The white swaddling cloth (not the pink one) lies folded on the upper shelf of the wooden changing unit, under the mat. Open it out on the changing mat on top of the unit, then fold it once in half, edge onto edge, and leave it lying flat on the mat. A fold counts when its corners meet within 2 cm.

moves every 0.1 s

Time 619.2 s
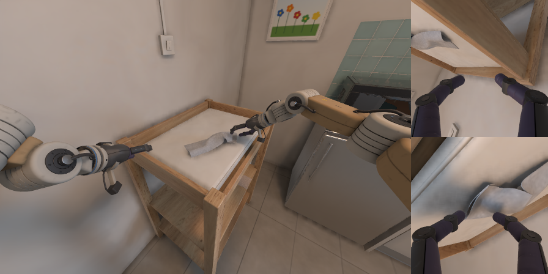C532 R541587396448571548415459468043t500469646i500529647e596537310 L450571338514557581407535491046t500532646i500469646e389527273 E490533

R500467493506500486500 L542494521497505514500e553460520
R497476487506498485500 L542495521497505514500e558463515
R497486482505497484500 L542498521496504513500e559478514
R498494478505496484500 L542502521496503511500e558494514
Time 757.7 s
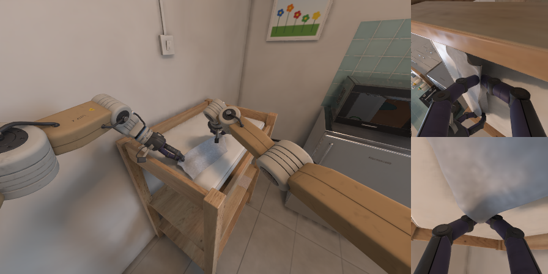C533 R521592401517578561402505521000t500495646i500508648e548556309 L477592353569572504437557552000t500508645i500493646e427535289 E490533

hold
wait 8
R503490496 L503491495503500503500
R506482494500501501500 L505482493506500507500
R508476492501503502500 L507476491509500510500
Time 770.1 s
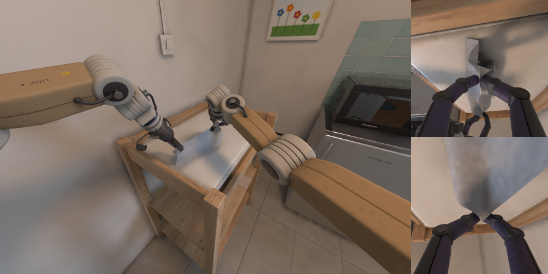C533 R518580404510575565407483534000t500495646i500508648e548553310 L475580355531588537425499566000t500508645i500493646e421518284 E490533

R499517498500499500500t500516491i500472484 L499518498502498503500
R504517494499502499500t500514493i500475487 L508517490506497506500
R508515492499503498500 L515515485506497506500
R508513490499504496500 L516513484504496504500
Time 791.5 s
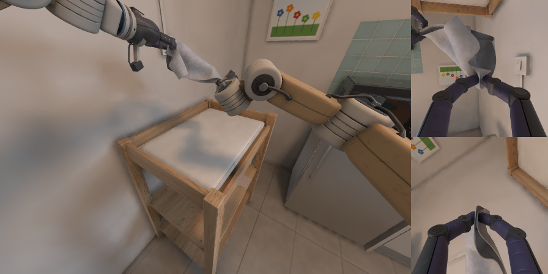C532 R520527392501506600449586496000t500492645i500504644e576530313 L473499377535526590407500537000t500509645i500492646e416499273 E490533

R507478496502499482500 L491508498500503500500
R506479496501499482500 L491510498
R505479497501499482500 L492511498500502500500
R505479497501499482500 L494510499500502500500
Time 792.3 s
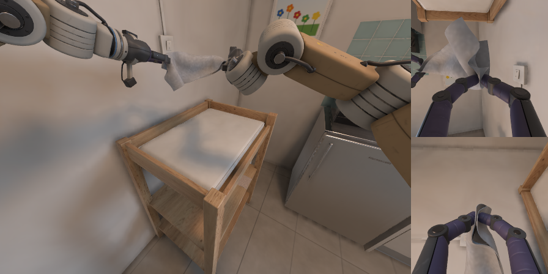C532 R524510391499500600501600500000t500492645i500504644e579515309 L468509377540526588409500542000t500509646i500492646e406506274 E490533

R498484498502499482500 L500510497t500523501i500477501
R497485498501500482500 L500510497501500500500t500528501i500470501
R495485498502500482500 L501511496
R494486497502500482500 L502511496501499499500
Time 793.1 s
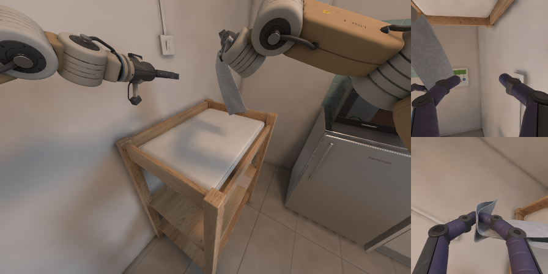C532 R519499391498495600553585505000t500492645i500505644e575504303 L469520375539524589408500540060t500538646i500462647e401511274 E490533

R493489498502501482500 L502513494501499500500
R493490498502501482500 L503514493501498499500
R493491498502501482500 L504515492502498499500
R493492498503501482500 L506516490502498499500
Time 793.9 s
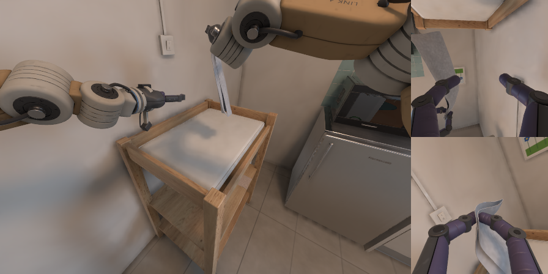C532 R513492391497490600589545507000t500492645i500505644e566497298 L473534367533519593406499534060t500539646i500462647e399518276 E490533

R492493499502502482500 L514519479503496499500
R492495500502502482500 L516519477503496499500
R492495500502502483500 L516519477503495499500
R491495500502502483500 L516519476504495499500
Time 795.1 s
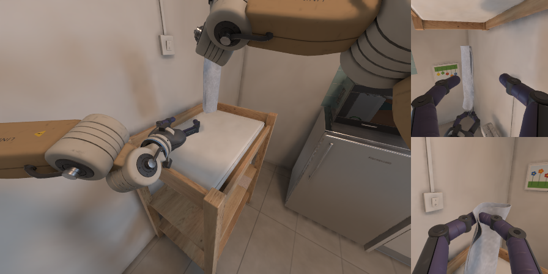C532 R506489392497486599600500503000t500492645i500505644e556494294 L484549351522509597402500522060t500539646i500462647e412529285 E490533

hold
R502500499 L501498497
hold
R502499498
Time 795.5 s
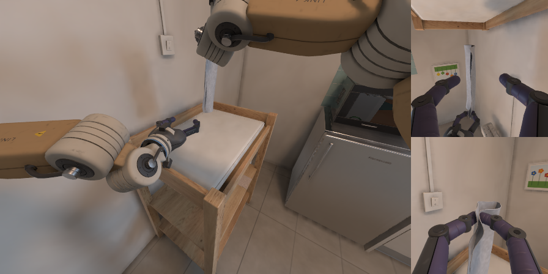C532 R506489392497486599600500503000t500492645i500505644e556494294 L484549351522509597402500522060t500539646i500462647e412529286 E490533

hold
hold
hold
hold
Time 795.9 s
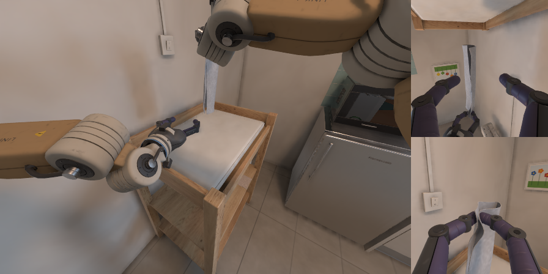C532 R506489392497486599600500503000t500492645i500505644e557494294 L484549351522509597402500522060t500539646i500462647e412529286 E490533

hold
hold
hold
hold
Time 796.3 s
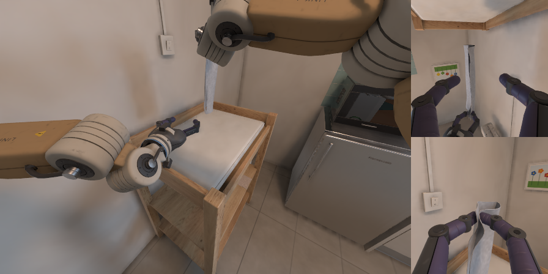C532 R506489392497486599600500503000t500492645i500505644e557494294 L484549351522509597402500522060t500539646i500462647e412529286 E490533

hold
hold
hold
hold
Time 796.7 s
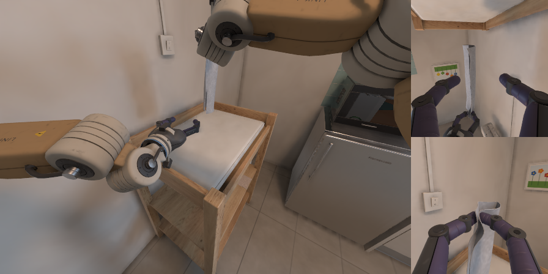C532 R506489392497486599600500503000t500492645i500505644e557494294 L484549351522509597402500522060t500539646i500462647e412529286 E490533

hold
hold
hold
hold
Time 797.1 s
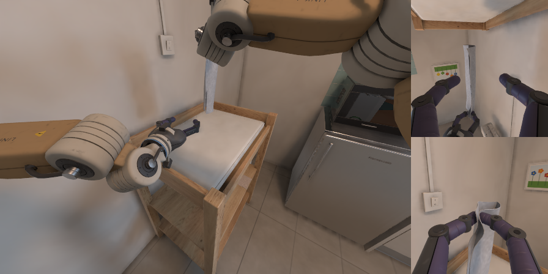C532 R506489392497486599600500503000t500492645i500505644e557494294 L484549351522509597402500522060t500539646i500462647e412529286 E490533

hold
hold
hold
Re502507507
R500499498e507513513
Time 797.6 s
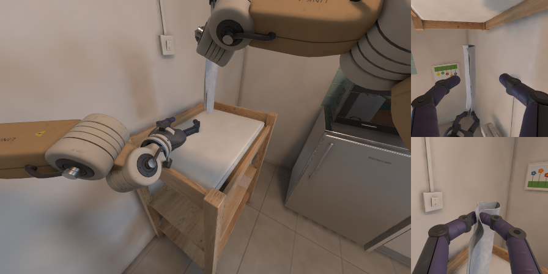C532 R506489392497487599600500503000t500492645i500505644e557495295 L484549351522509597402500522060t500539646i500462647e412529286 E490533

Re509516515
Re509516515
R500498498e505514512 L502498500t500499500i500502499
R498498496501502500500 L505500506501500500500t500493499i500510498
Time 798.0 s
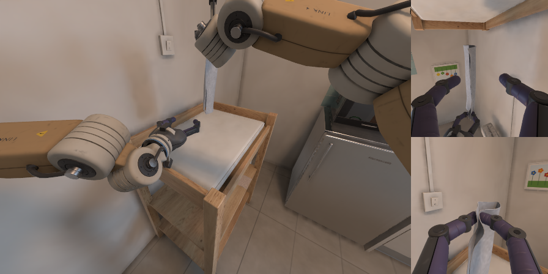C532 R506489392498487599600500502000t500492645i500505644e561501300 L485549352522509597402500522058t500538646i500464646e412528285 E490533

R496499495501503500500 L508502512502500500500t500499500i500502500
R495499494500503500500 L509502516503500499500t500492499i500510499
R495499493500504500500 L510503518504500499500t500499501i500499501
R495498493500504500500 L509503519504501500500t500495500i500507499
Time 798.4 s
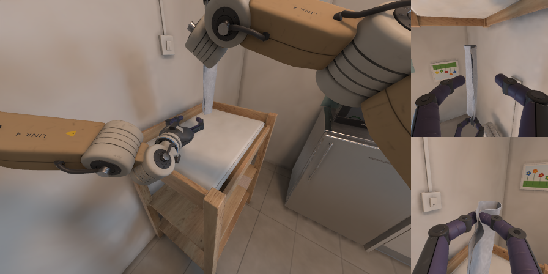C532 R504489390503486599600500497000t500492645i500505644e556502300 L488551360521504598402500521046t500532646i500470646e417521285 E490533

R495498493500504500500 L509503520504501500500t500502501i500497501
R495498493501504500500 L509502520503500499500
R495499493501505500500 L510503520503500499500
R495499493500505500500t500513493 L510503520504501499500i500498500
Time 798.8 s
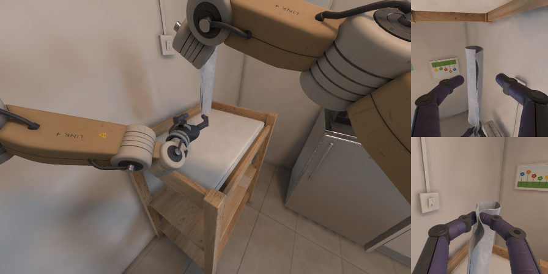C532 R502489388509486599600500491000t500492645i500504644e549502298 L492553369521499598402500521049t500533646i500468647e426518285 E490533

R495499493500504500500 L509502518
R496499494500503500500 L509502517503500500500
R498499495 L507501515502500500500
R500499497500501500500 L505500515e515506502
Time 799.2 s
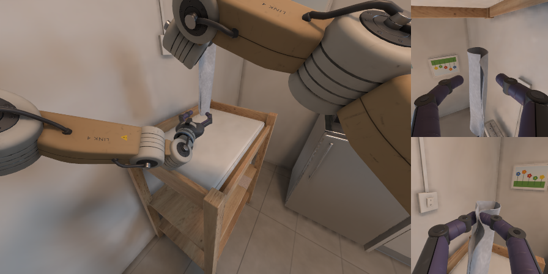C532 R500489387513486598599500487000t500492645i500504644e544503297 L495554377522495597402499522050t500533646i500467647e434521287 E490533

L504499514e511507502
L504497512e506509502
R500499498 L503498511e505511503
L502498509e504511503
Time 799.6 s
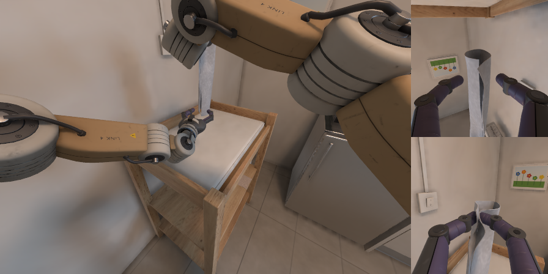C532 R500489387513486598599500487000t500492645i500504644e544503297 L497554383522495597402499522050t500533646i500467647e437524287 E490533

L502498506e502509502
hold
hold
hold
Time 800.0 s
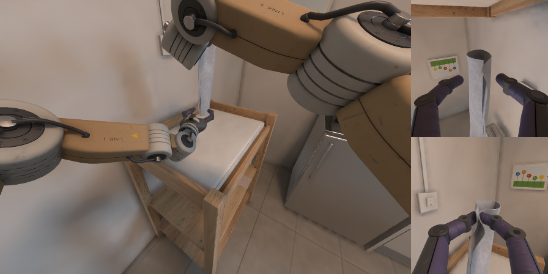C532 R500489387513486598599500487000t500492645i500504644e544503297 L497554384522495597402499522050t500533646i500467647e437526288 E490533

hold
hold
hold
L499499500
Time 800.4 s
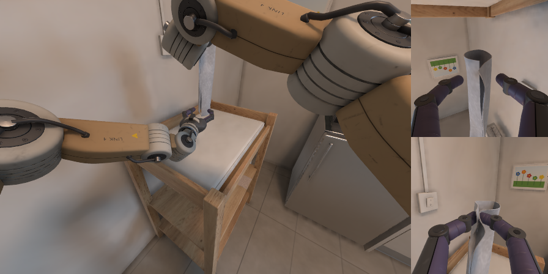C532 R500489387513486598599500487000t500492645i500504644e544503297 L497554384522495597402499522050t500533646i500467647e437526288 E490533

hold
hold
hold
hold
hold
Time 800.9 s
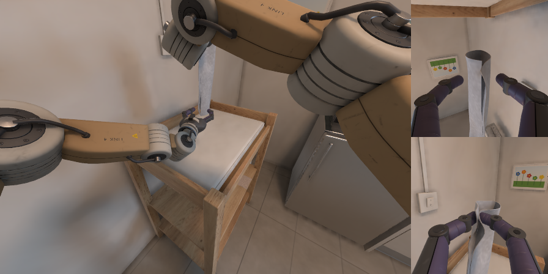C532 R500489387513486598599500487000t500492645i500504644e544503297 L497554384522495597402499522050t500533646i500467647e437526288 E490533

L502498502500496500500t500498500i500502500
L504498504500492500500t500496499i500506499
L504498504500492500500t500496500i500503500
L503498503500493500500t500494499i500509499
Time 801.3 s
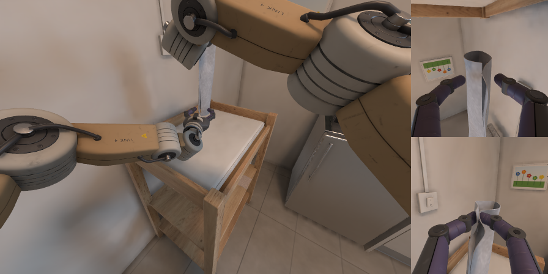C532 R500489387513486598599500487000t500492645i500504644e544503297 L498554386514495599401499514043t500530646i500471646e442529288 E490533

Lt500500501i500500501
L500499499t500501500i500499500
hold
Lt500493500i500506500
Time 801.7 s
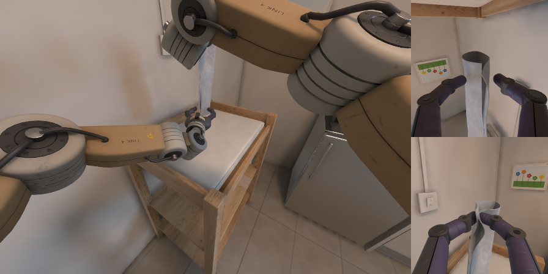C532 R500489387513486598599500487000t500492645i500504644e544503297 L498554387510495599401499510041t500529646i500472646e444531288 E490533

Lt500488500i500512500
Lt500488500i500512500
Lt500497499i500505499
Lt500492497i500512496
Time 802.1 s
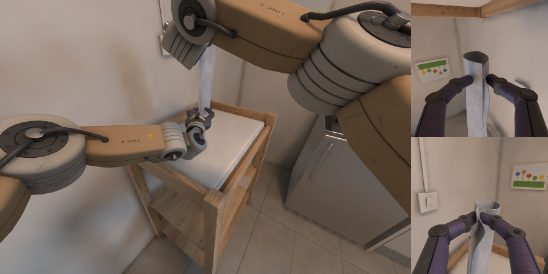C532 R500489387513486598599500487000t500492645i500504644e544503297 L498554387510495599401499510018t500518645i500484646e444531288 E490533

Lt500486495i500520492
Lt500484494i500521491
Lt500489496i500515493
Li500515493
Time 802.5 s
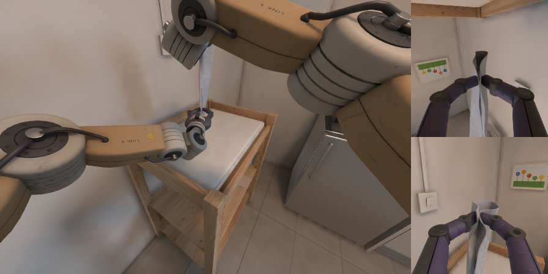C532 R500489387513486598599500487000t500492645i500504644e544503297 L498554387510495599401499510000t500510643i500493643e444531288 E490533

Lt500490496
Lt500489496i500516493
Lt500489495
hold
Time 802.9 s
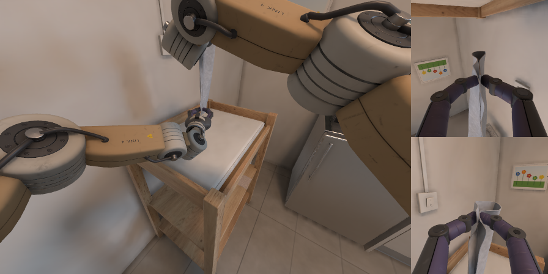C532 R500489387513486598599500487000t500492645i500504644e544503297 L498554387510495599401499510000t500509644i500493644e444531288 E490533

Lt500488495i500517492
hold
hold
Lt500487494i500518491
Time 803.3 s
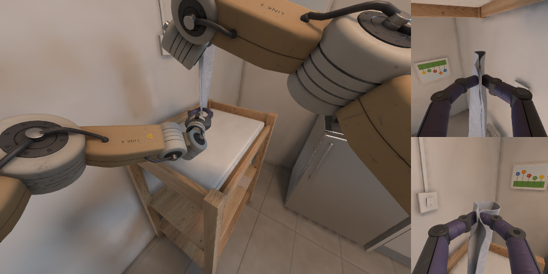C532 R500489387513486598599500487000t500492645i500504644e544503297 L498554387510495599401499510000t500509644i500493644e444531288 E490533

hold
hold
hold
hold
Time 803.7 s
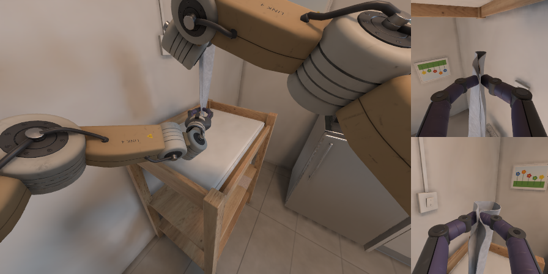C532 R500489387513486598599500487000t500492645i500504644e544503297 L498554387510495599401499510000t500509644i500493644e444531288 E490533

hold
hold
hold
hold
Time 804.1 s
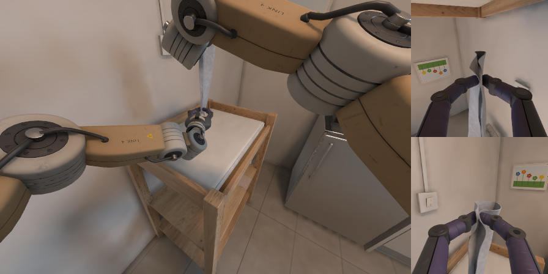C532 R500489387513486598599500487000t500492645i500504644e544503297 L498554387510495599401499510000t500509644i500493644e444531288 E490533

hold
hold
hold
hold
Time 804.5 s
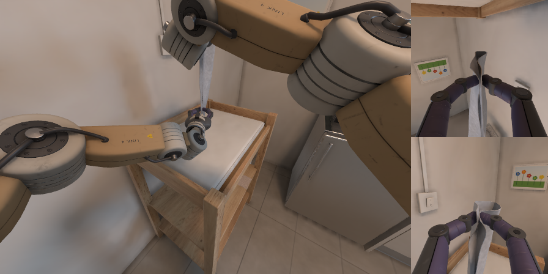C532 R500489387513486598599500487000t500492645i500504644e544503297 L498554387510495599401499510000t500509644i500493644e444531288 E490533

hold
hold
hold
hold
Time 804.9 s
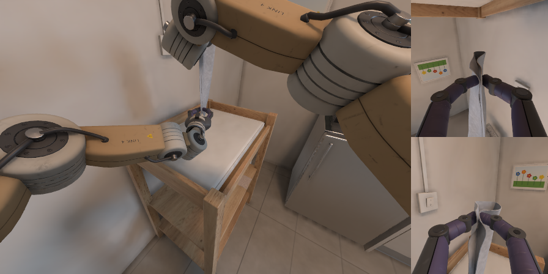C532 R500489387513486598599500487000t500492645i500504644e544503297 L498554387510495599401499510000t500509644i500493644e444531288 E490533

hold
hold
hold
hold
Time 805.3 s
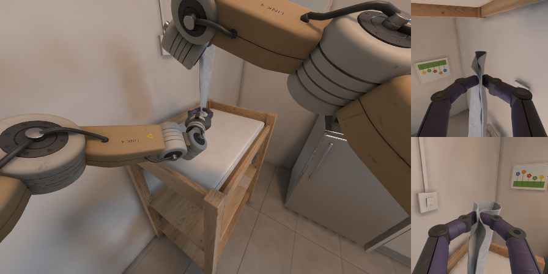C532 R500489387513486598599500487000t500492645i500504644e544503297 L498554387510495599401499510000t500509644i500493644e444531288 E490533

hold
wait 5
Le500506502
Le492516504
Le489525504
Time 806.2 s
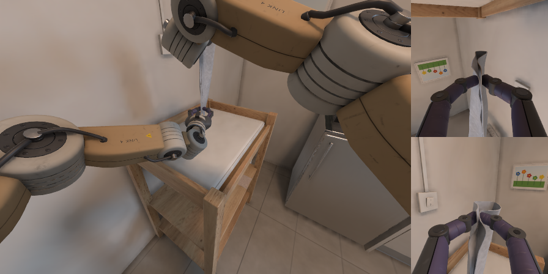C532 R500489387513486598599500487000t500492645i500504644e544503297 L498553387510496599401499510000t500509644i500493644e442532289 E490533

Re499500501 L499498499e489529504
L500498498501500500500e488538503
Le494536502
Le499532499
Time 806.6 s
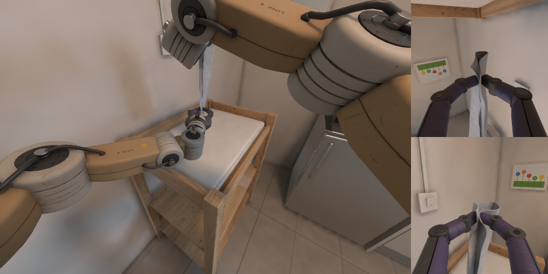C532 R500489387513486598599500487000t500492645i500504644e544503297 L498554387510496599401499510000t500509644i500493644e438545290 E490533

Le502532497
Le507533496
Le511532494
R501499498 L499499498e512529493
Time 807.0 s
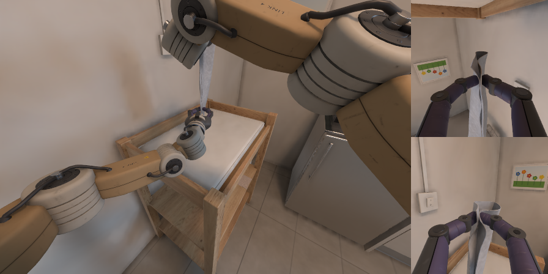C532 R500489387513486598599500487000t500492645i500504644e544503297 L498554387510496599401499510000t500509644i500493644e439558288 E490533

R505501502498500504500 L495500497499500504500e501516496
R511504506496500510500 L490502496497501510500e487505500
R514507509495500514500 L486503495496502513500
R516510511494500516500 L485503494495503515500
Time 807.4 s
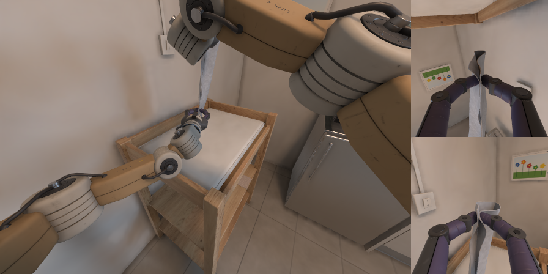C532 R504491390514493599598512487000t500492645i500504644e546504298 L495555386512501599401488512000t500509644i500493644e435562287 E490533

R518512512493501516500 L484501494494503516500
R519514513492501516500 L484500495493502517500
R518516512492501516500 L484500495493502516500
R518519512492501517500 L484500495493502516500
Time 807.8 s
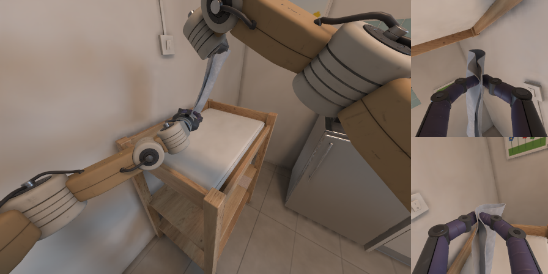C532 R511498396516508598593533483000t500492645i500504644e549506301 L488556384514514598408466517000t500509644i500493644e426561287 E490533

R518522512492502517500 L484499496492502516500
R518522511492502516500 L486499497492502516500
R517525510492502515500 L486500496493503516500
R516527510491502516500 L487500496492503516500
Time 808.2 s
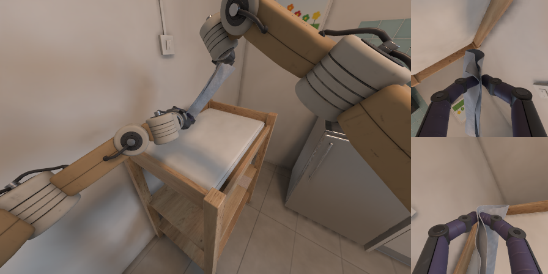C532 R519509402515523596582552475000t500492645i500504644e553509304 L481557383512527596419447525000t500509644i500493644e423559287 E490533

R514529510491502516500 L488500498492502515500
R515532510492502516500 L490500498492502515500
R514534508492502516500 L491500499492503516500
R512536507491502516500 L491500500492503516500
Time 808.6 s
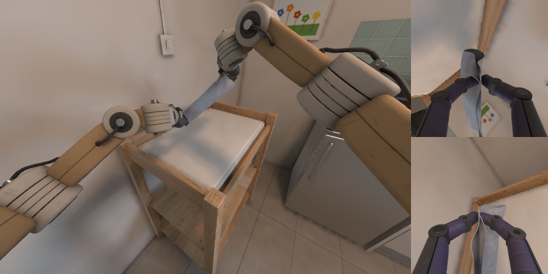C533 R525523406510538592567566465000t500492645i500504644e558515307 L477558383508540591434434535000t500509644i500493644e426556288 E490533

R511538507491502516500 L492500500492503516500
R510539507492502516500 L493501501491502515500
R509540506492502515500 L495501502491502515500
R508541505491502515500 L497502502492503515500
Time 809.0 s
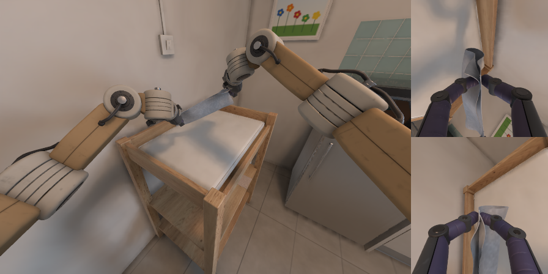C533 R529541410503551586549574454000t500492645i500504644e563522311 L473560384501552585452425546000t500509644i500493644e432548289 E490533

R506541503491502515500 L498502502492503514500
R504539502492502514500 L498501502492502513500
R504533502494502512500 L498500502493502512500
R502523500495501509500 L498501500495502509500
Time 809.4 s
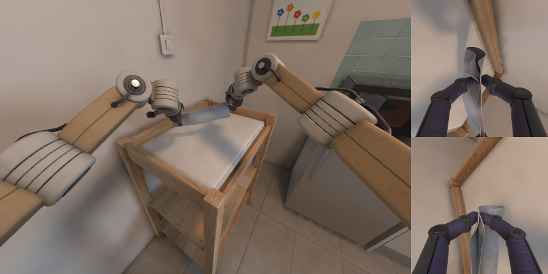C533 R531559412494561579531576444000t500492645i500504644e566530313 L473561385493561579469423556000t500509644i500493644e440538289 E490533

R500512498 L498500499
R499503497499500502500
hold
hold
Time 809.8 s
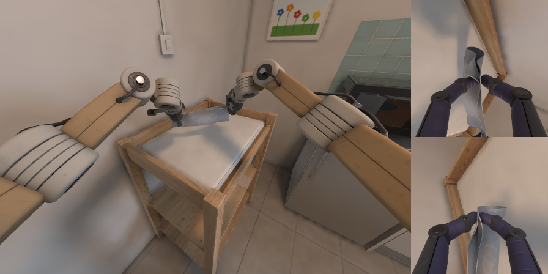C533 R531562413491563578528576442000t500492645i500504644e567532313 L472562386492562578473423558000t500509644i500493644e442536289 E490533

hold
hold
L499499496
R499498496 L498499496
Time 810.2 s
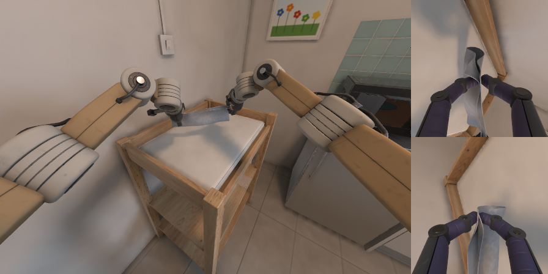C533 R531562413491563578528576442000t500492645i500504644e567532313 L473562386492562578473423558000t500509644i500493644e442536289 E490533

hold
L498499497
hold
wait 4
R499508496 L500509496
